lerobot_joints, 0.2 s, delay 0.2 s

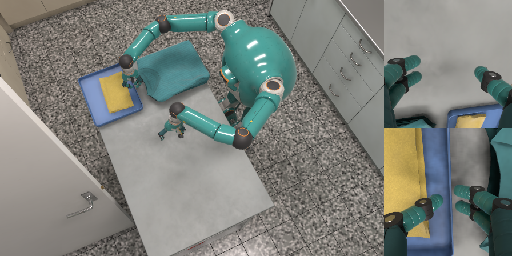R joints 89 52 -60 68 -97 93 35, 607 -250 43, 0 0 -100, -100 2 0, 14, tips 0 -15 143, 12 15 145, -12 17 145. L joints 116 62 -84 96 96 -81 -121, 557 163 163, 21 0 -98, 98 0 21, 69, tips 0 44 146, 12 -43 147, -12 -43 146. Torso joints 442. Base. Camera 742 827 1794, -17 -37 -92, -90 43 -1
{"right_j1.pos": 89.1, "right_j2.pos": 52.3, "right_j3.pos": -60.0, "right_j4.pos": 68.3, "right_j5.pos": -97.4, "right_j6.pos": 92.9, "right_j7.pos": 34.8, "right_grip.pos": 11, "right_thumb_x.pos": 0.0, "right_thumb_y.pos": -14.9, "right_thumb_z.pos": 143.0, "right_index_x.pos": 11.5, "right_index_y.pos": 15.3, "right_index_z.pos": 145.2, "right_middle_x.pos": -11.5, "right_middle_y.pos": 16.7, "right_middle_z.pos": 145.1, "left_j1.pos": 116.1, "left_j2.pos": 62.3, "left_j3.pos": -84.3, "left_j4.pos": 95.8, "left_j5.pos": 96.1, "left_j6.pos": -81.1, "left_j7.pos": -121.1, "left_grip.pos": 55, "left_thumb_x.pos": 0.0, "left_thumb_y.pos": 43.5, "left_thumb_z.pos": 145.7, "left_index_x.pos": 11.5, "left_index_y.pos": -42.9, "left_index_z.pos": 146.5, "left_middle_x.pos": -11.5, "left_middle_y.pos": -42.7, "left_middle_z.pos": 146.4, "t1.pos": 441.6, "forward.pos": 0.0, "left.pos": 0.0, "turn_left.pos": 0.0}

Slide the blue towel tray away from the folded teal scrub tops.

{"right_j1.pos": 87.6, "right_j2.pos": 51.8, "right_j3.pos": -60.5, "right_j4.pos": 67.8, "right_j5.pos": -98.1, "right_j6.pos": 91.0, "right_j7.pos": 34.4, "right_grip.pos": 17, "right_thumb_x.pos": 0.0, "right_thumb_y.pos": -19.8, "right_thumb_z.pos": 145.0, "right_index_x.pos": 11.5, "right_index_y.pos": 19.0, "right_index_z.pos": 146.3, "right_middle_x.pos": -11.5, "right_middle_y.pos": 18.5, "right_middle_z.pos": 146.1, "left_j1.pos": 116.1, "left_j2.pos": 62.3, "left_j3.pos": -84.3, "left_j4.pos": 95.8, "left_j5.pos": 96.1, "left_j6.pos": -81.1, "left_j7.pos": -121.1, "left_grip.pos": 55, "left_thumb_x.pos": 0.0, "left_thumb_y.pos": 43.8, "left_thumb_z.pos": 145.7, "left_index_x.pos": 11.5, "left_index_y.pos": -43.3, "left_index_z.pos": 146.5, "left_middle_x.pos": -11.5, "left_middle_y.pos": -43.1, "left_middle_z.pos": 146.4, "t1.pos": 441.6, "forward.pos": 0.0, "left.pos": 0.0, "turn_left.pos": 0.0}
